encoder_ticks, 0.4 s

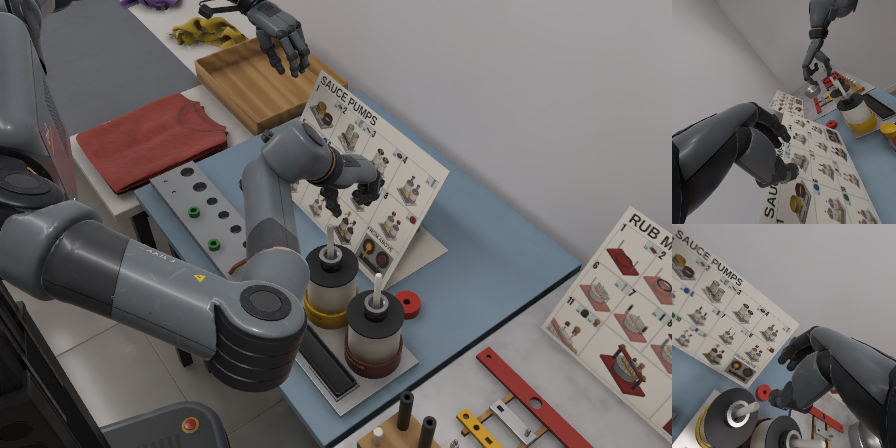R joints 62 58 -80 122 31 -63 78, 548 -50 1161, 4 1 -100, 97 26 4, 40, tips 16 18 123, 26 75 125, 6 75 125, -13 40 67. L joints 11 75 -9 101 122 -55 -58, 552 315 1203, 19 -32 -93, -46 81 -37, 34, tips 16 -21 124, 26 -72 125, 6 -72 125, -13 -40 66. Torso joints 899. Base. Camera 252 -784 1967, 23 63 -74, 94 -35 0
2750,2708,1141,3436,2404,1330,2930,40,16,18,123,26,75,125,6,75,125,-13,40,67,2172,2901,1944,3199,3441,1425,1390,34,16,-21,124,26,-72,125,6,-72,125,-13,-40,66,899,0,0,2048

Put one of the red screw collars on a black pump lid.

2750,2708,1141,3437,2404,1329,2931,40,16,18,124,26,75,125,6,75,125,-13,40,67,2073,2940,2010,3260,3476,1450,1379,34,17,-21,124,26,-72,125,6,-72,125,-13,-40,66,899,28,0,2048
